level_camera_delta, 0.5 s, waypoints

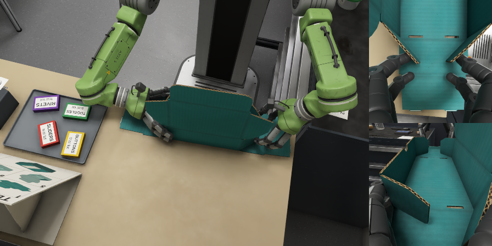R -9 814 465, 95 26 -15, -14 -5 -99, 126, tips 19 -68 148, 18 91 136, -18 85 141, -18 -70 148. L 247 806 404, -42 90 8, 19 0 98, 68, tips 19 47 145, 18 -38 146, -18 -36 147, -18 36 147. Base. Camera 841, 2 88 47, 100 -2 0

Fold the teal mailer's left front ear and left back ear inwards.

R500500500500501500500t500501500i500501500m500487506r500513504 L500500500500500500499t500504500i500504500m500500500r500500500 B500500500
